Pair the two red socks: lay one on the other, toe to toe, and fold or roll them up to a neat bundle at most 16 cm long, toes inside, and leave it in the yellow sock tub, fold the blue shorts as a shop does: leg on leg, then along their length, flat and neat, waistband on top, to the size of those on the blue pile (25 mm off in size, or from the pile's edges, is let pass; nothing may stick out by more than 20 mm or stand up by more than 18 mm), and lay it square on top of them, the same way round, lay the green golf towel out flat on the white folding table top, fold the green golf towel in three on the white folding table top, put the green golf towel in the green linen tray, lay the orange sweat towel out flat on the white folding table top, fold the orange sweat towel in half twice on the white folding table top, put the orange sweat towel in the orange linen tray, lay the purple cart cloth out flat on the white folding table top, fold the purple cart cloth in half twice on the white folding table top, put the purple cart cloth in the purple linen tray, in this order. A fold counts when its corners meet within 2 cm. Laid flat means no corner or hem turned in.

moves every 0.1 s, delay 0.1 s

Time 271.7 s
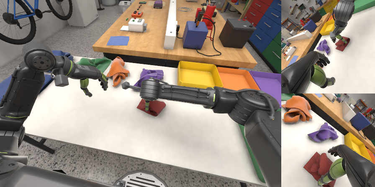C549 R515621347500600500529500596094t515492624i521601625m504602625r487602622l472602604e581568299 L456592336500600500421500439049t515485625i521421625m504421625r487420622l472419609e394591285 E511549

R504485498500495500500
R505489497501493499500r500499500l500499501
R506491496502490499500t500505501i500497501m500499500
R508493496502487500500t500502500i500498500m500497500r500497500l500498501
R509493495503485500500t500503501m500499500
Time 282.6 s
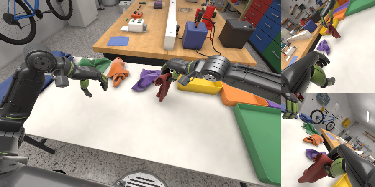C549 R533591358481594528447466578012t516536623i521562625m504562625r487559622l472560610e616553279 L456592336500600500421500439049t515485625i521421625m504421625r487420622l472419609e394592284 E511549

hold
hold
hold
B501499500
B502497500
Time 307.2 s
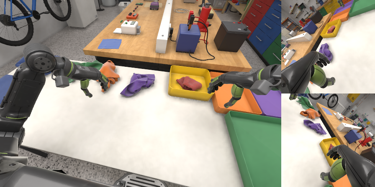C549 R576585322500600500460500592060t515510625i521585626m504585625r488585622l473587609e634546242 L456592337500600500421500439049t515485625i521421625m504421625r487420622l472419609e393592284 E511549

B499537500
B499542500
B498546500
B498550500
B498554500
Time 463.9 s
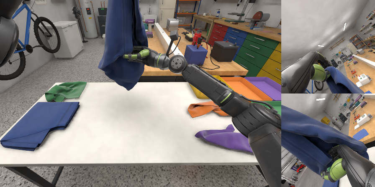C538 R487542378401500489489500599049t515515624i521579625m504579625r487580621l472582609e587567306 L488464382500562579500579438000t516458623i521442625m504444624r487448622l472445609e441506296 E500538

R501488500
R500490499e499492501
R500492498
R500493498
hold
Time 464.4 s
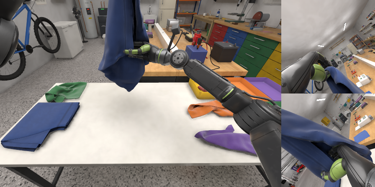C538 R487538378401500489489500599049t515515624i521579625m504579625r487580621l472582609e587564306 L488465382500561579500579439000t516458623i521442625m504444624r487448622l472445609e440506296 E500538

hold
hold
hold
hold
hold
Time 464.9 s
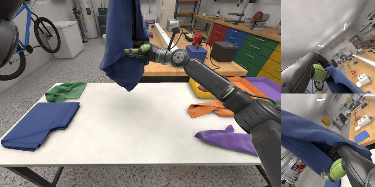C538 R487537378401500489489500599049t515515624i521579625m504579625r487580621l472582609e587564306 L487465382500562579500579438000t516458623i521442625m504444624r487448622l472445609e440506296 E500538

hold
hold
hold
hold
hold
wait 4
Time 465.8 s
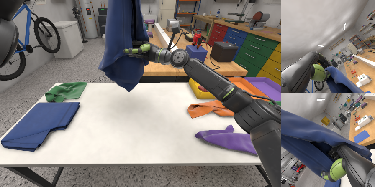C538 R487537378401500489489500599049t515515624i521579625m504579625r487580621l472582609e587564306 L488465382500562579500579438000t516458623i521442625m504444624r487448622l472445609e440506296 E500538

hold
hold
hold
hold
hold
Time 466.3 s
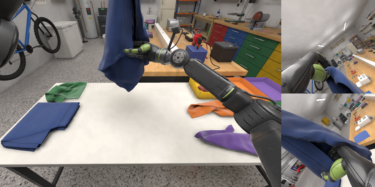C538 R487537378401500489489500599049t515515624i521579625m504579625r487580621l472582609e587564306 L488465382500562579500579438000t516458623i521442625m504444624r487448622l472445609e440506296 E500538

hold
hold
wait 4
R499499499t500505500i500495500m500495500r500495500l500494500
R499499500t500511500i500489500m500489500r500489500l500488500
R499499501t500508500i500491500m500492500r500491500l500492500
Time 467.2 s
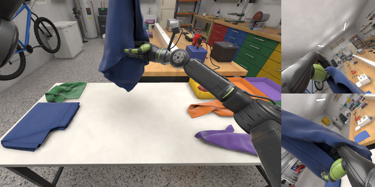C538 R487537378401500489489500599045t515516624i521577625m504577625r487578621l472579609e586564306 L488465382500562579500579438000t516458623i521442625m504444624r487448622l472445609e440506296 E500538

R500499501i500499500m501500500l500496500
R500498501t500509498i500497499m500499499r500496500l500496500
Rt501514497i500494498m500497499r500496500
R499498500
R499499500i500495500m500497500r500497500l500498500
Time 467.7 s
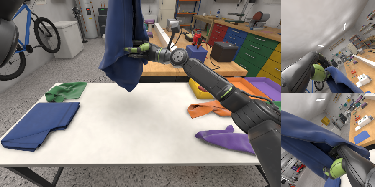C538 R487537379401500489489500599021t516532622i521566624m504569624r487567621l472569609e585564307 L488465382500562579500579438000t516458623i521442625m504444624r487448622l472445609e440506296 E500538

Rt500505499i500497500m500497500r500497500l500497500
R500499499i500497500
Rt500503500i500497500m500497500r500497500l500497500
Rt500503500i500497500m500497500r500497500l500497500
Ri500497500r500497500
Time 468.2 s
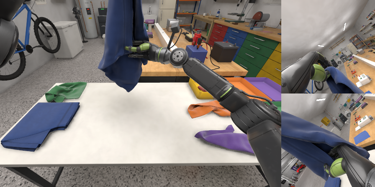C538 R487537380401500489489500599009t516539621i521561624m504565624r487563621l472565609e585564307 L488465382500562579500579438000t516458623i521442625m504444624r487448622l472445609e440506296 E500538

Rt500503500i500497500m500497500r500497500l500497500
Rt500503500i500497500r500497500l500497500
Rt500503499i500497499m500497499r500497500
R502498499501500498500t500504499i500497499m500497500r500497500l501497500 L497499497
R505498499502500496500i500497499 L493499497499500500500
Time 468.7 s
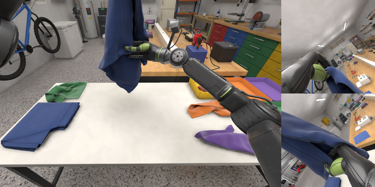C538 R487537380401500489489500599003t517542621i521558624m504561624r487559621l472561609e585564307 L487465382500562579500579438000t516458623i521442625m504444624r487448622l472445609e440506296 E500538

R509496499503500493500 L489500496498501500500
R512495499504500491500t500504499i500496499m500499500r500499500l500498500 L487501496
R514495499505500489500m500498500r500498500 L485502496498501500500
R514495498505500488500t500505499 L484503495498501500500
R514493498505500488500i499495499l500499500 L483503495498501500500
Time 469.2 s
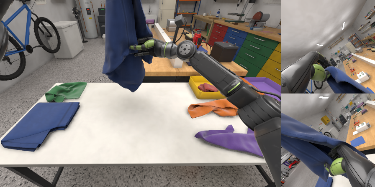C538 R493537380402517490489495599001t517542621i521558624m504558624r487556622l473558609e588560306 L481467381501564577499577436000t516458623i521442625m504444624r487448622l472445609e435507296 E500538

R514493498505500487500r500499500l500499500 L484504495497502500500
R514493498505501487500t500506498m500498499r500499500l500498500 L484504496497502500500
R513493498505501488500i500494498r500498500 L484504497498501500500
R512493498505501488500 L485505498498501501500
R512492498505501488500 L486506498498502500500
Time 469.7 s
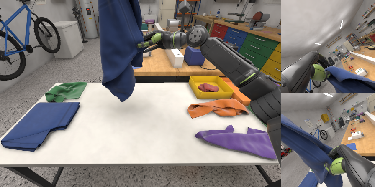C538 R501535380408540493488489599000t516543622i521558625m504557624r487554622l473556609e592552305 L473470380503567574497574433000t516458623i521442625m504444624r487448622l472445609e427510296 E500538

R512490497505501488500 L486506497498502500500
R511490497505501488500 L485507497498501500500
R511489497505501488500 L486508498497501500500e489505497
R510489496505502488500m500498500e501481496 L487509498497502500500
R510489496505502488500 L487508497498502500500
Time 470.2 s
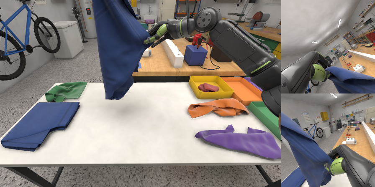C538 R508530380420560500487482598000t516543622i521558625m504557624r487554622l473556609e593543303 L465475380505571570495570429000t516459623i521442625m504444624r487448622l472445609e421513296 E500538

R509488496506502488500 L488509497498501500500
R508488497506502488500i499493498l500499500 L488510497498501501500
R508488497505502488500 L489511498497501501500
R508487496505503489500t500507498 L489511498497501500500
R508486496505503489500i500493498m500498499r500499500 L490511497498502500500
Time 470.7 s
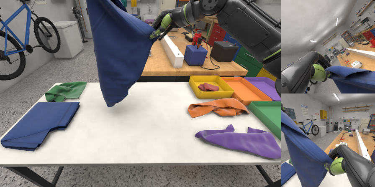C538 R514524379437577511486475596000t516542622i520557625m504557625r487554622l473555609e593531300 L458482379506574566493567426000t516459623i521442625m504444624r487448622l472445609e413518295 E500538

R508486496505503488500 L490512497498502500500
R506486496506503488500t500508497m500497499l500499500 L491512497498502500500
R505485497506503489500i500492498r500499500 L492512497497501500500
R505486497505503489500 L493513498497501501500
R504486497505504488500 L495513498498502501500
